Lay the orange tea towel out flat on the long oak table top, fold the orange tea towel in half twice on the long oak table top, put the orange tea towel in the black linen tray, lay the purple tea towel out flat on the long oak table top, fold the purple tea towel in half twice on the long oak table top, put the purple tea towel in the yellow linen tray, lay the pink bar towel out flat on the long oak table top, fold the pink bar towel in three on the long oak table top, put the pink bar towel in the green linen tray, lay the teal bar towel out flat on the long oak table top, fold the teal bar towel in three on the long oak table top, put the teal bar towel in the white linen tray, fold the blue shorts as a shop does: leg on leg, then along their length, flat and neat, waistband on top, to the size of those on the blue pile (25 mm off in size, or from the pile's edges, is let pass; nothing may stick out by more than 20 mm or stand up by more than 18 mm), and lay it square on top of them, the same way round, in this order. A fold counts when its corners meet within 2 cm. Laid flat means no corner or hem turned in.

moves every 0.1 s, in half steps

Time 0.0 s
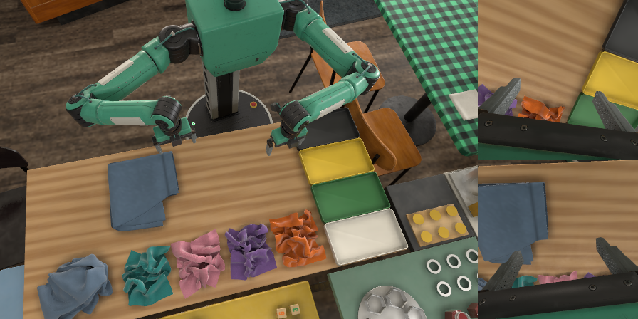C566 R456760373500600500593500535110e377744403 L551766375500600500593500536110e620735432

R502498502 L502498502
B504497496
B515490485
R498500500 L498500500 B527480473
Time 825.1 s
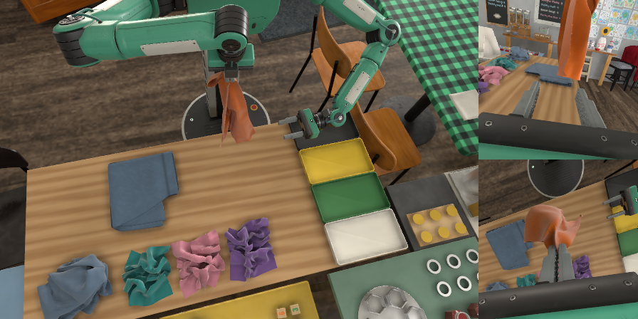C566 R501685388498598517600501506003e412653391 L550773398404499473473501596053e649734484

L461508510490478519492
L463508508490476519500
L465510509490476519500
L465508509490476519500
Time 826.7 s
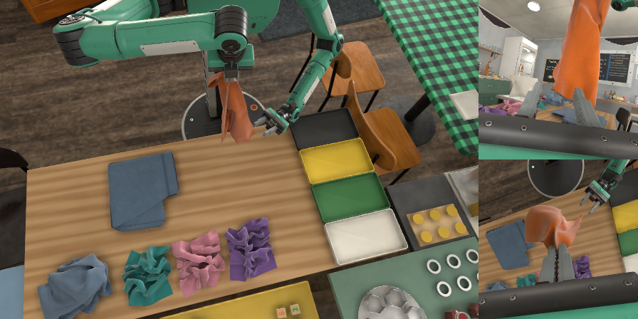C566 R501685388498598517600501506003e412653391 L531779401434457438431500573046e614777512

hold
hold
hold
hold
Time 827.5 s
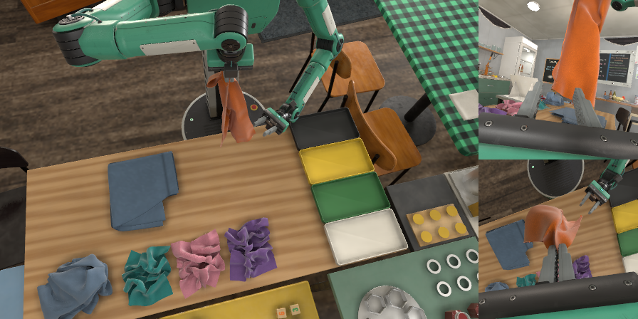C566 R501685388498598517600501506003e412653391 L530779402434458438431500573046e614777512

hold
hold
hold
hold
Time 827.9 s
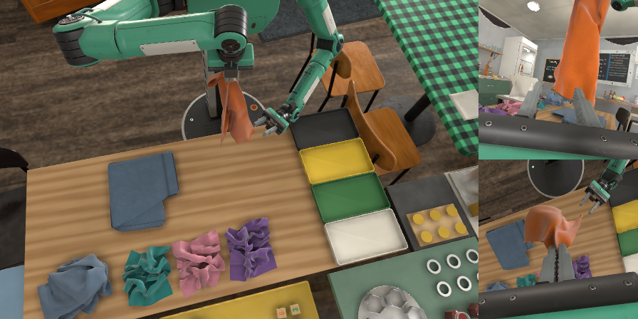C566 R501685388498598517600501506003e412653391 L530779402434458438431500573046e614777512

hold
hold
hold
hold
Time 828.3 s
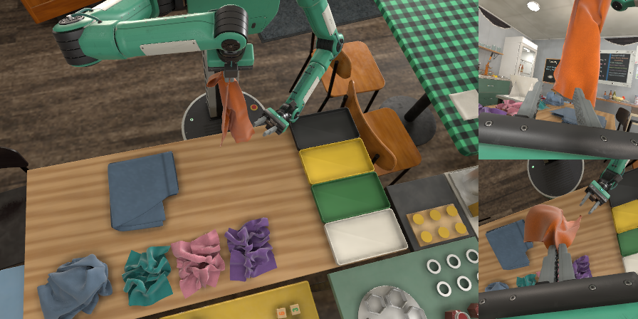C566 R501685388498598517600501506003e412653391 L530779402434458438431500573046e614777512

hold
hold
hold
hold
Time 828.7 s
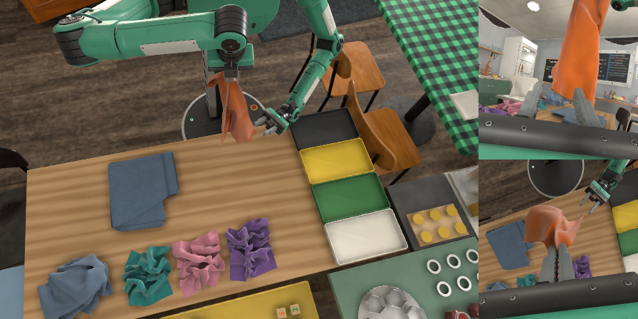C566 R501685388498598517600501506003e412653391 L530779402434458438431500573046e614777512

hold
hold
hold
hold
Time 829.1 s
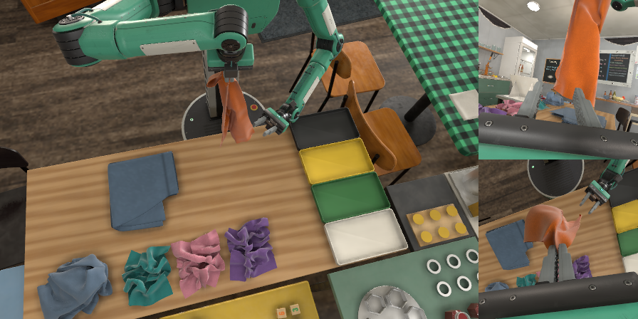C566 R501685388498598517600501506003e412653391 L530779402434458438431500573046e614777512

hold
hold
hold
hold
